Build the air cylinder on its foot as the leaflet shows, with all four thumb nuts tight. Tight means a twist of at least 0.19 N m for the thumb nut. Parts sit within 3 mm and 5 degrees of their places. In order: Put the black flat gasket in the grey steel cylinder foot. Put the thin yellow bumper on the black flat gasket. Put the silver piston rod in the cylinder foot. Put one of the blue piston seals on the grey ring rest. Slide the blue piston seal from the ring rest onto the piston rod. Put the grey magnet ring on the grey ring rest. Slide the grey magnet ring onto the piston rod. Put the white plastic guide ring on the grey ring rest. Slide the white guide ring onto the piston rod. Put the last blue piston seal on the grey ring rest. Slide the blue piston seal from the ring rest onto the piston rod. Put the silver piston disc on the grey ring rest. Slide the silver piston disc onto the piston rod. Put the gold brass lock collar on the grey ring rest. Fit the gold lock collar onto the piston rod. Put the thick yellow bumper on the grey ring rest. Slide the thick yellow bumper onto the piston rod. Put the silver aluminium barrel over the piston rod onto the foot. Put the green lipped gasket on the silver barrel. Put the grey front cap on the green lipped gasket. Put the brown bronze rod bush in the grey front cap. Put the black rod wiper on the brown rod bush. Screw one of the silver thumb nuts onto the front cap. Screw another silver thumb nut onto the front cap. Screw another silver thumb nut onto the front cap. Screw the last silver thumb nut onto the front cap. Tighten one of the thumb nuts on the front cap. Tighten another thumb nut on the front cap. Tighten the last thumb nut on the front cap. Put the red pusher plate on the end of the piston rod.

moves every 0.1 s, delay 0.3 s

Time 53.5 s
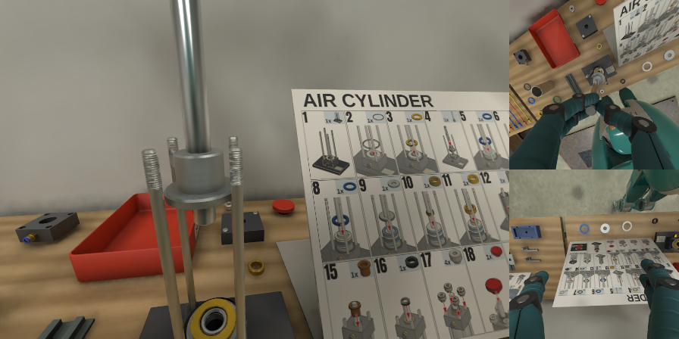C517 R585471289500600500401500485126t500425646i512574647m488574647e607412217 L487469279492600502592508462000t500510644i512499644m488489646e422417253 E491517

L501525500
L501522500e500506505
L501519500e500504503
L500516499
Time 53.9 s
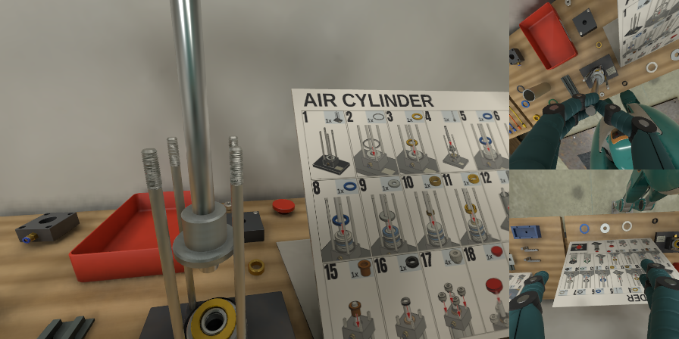C517 R585471289500600500401500485126t500425646i512574647m488574647e607412217 L487480279492600502592508462000t500510644i512499645m488489646e421422256 E491517

L500512499
L499507500
hold
L500499500
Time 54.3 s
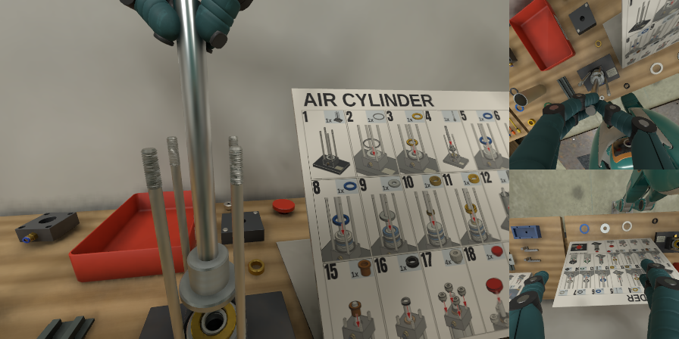C517 R585471289500600501401500485126t500425646i512574647m488574647e607412217 L488489279492600502592508462000t500510644i512499645m488489646e421424258 E491517

hold
hold
hold
L500499501501500500500
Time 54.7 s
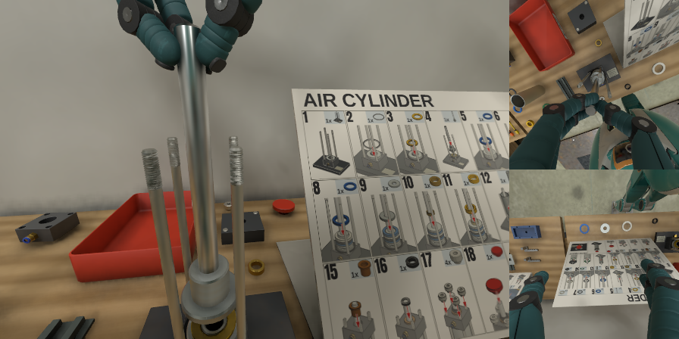C517 R585471289500600500401500485126t500425646i512574647m488574647e607412217 L487491279492600502592508462000t500510644i512499645m488489646e421424258 E491517

L500501501
L500503501501500500500
L500505501
L500504501
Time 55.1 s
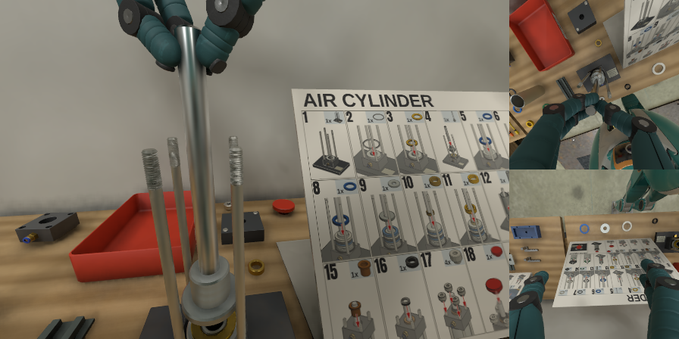C517 R585471289500600500401500485126t500425646i512574647m488574647e607412217 L487491280492600503592509462000t500510644i512499645m488489646e421424258 E491517

L500504500
L500504500
L500504500
L500504500
